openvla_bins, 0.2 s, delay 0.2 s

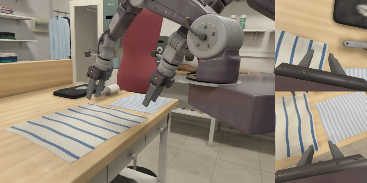R 49 37 834, -36 76 54, 57 -27 77, 50. L -203 15 954, -34 84 43, 52 -21 83, 50. Camera 1154, 4 -97 -22

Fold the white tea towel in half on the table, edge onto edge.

127 128 127 128 127 128 116 128 127 129 128 128 129 116
